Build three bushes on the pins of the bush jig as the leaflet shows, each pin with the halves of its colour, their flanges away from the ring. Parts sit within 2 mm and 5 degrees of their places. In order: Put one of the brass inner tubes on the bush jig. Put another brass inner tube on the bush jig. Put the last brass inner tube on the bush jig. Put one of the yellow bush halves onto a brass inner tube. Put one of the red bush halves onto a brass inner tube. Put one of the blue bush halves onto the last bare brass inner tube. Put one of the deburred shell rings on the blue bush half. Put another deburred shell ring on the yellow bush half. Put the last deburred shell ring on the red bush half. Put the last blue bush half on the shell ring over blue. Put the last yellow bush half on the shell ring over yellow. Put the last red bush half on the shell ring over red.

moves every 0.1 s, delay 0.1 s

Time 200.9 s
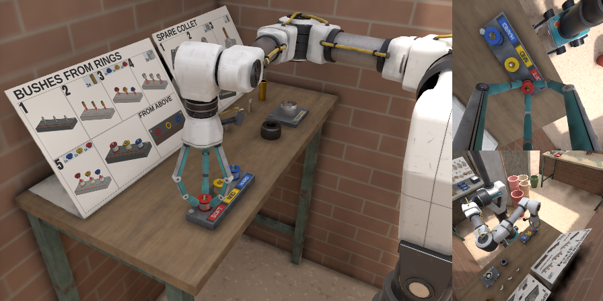C533 R487632408499600499496499400027t500479699i517510700m483510700e542569482

Rt500499500i502501500m499501500
Rt500498500i502501500m498501500
Rt500495500i504502500m496502500
Rt500494500i506503500m494503500
Ri504502499
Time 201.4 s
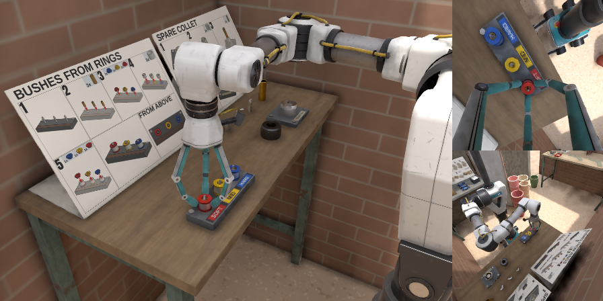C533 R487632408499600499496499400034t500477699i520512700m480512700e542569482

Rm497501499
hold
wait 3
R500498498t500494500i504502500m496502500
R500496498t500489500i509505500m491505500
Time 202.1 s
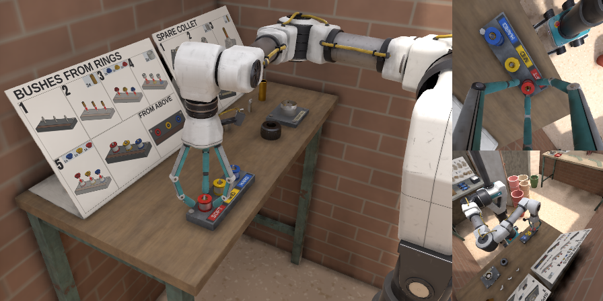C533 R487632408499600499496499400043t500473699i524514699m475514699e542569482

R501493499t500485500i513507500m487507500
R501491499t500484500i515508500m485508500
R501488499t500483500i516509500m485509500
R500486499t500483500i516509500m485509500
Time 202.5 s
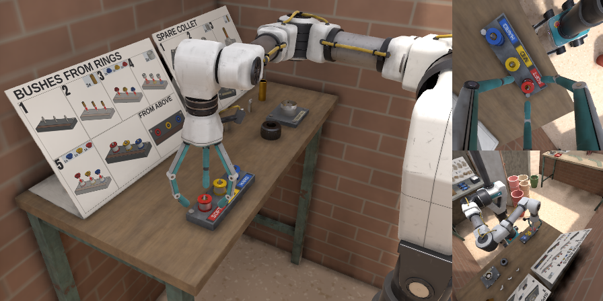C533 R487630408499600499496499400074t500456699i537521699m462521699e542568482

R500482498t500483500i515509500m485509500
R500480498t500484500i515509500m485509500
R500477497t500484500i515509500m485509500
R500475497t500483500i515509500m485509500
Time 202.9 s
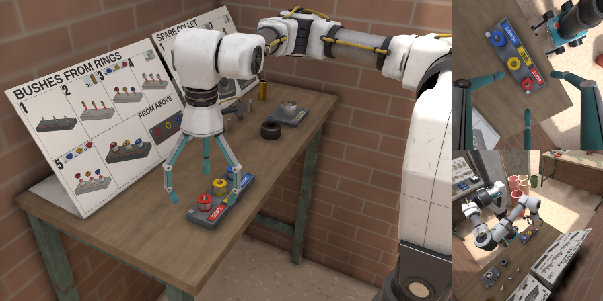C533 R487625408499600499496499400120t500433699i557533700m443533700e542565482

R499473496t500483500i515508500m485508500
R498472495t500484500i514508500m485508500e499475496
R496473493t500488500i511506500m489506500e499467494
R494473491e498467492
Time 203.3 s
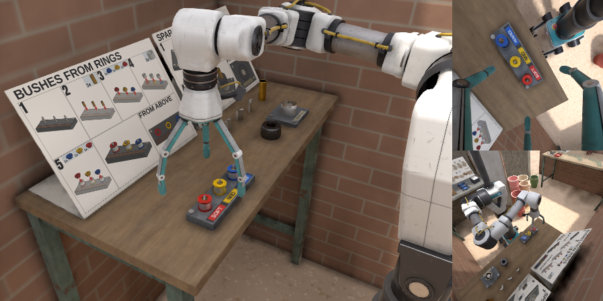C533 R486617407499600499496499400167t500410699i578545700m422545700e541560481

R493474490
R493474489
R493474489
R494475489
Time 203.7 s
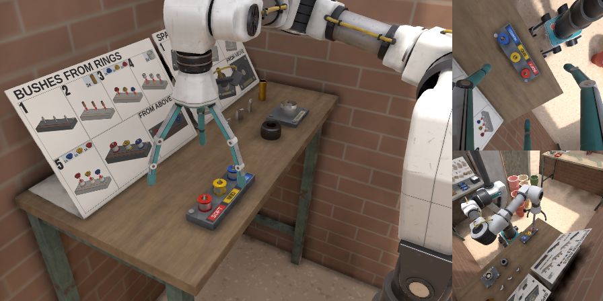C533 R484609405499600499496499400175t500404699i584548700m416548700e540551477

R494477491
R494479492e498480490
R494481493e501476492
R495483493e502476493
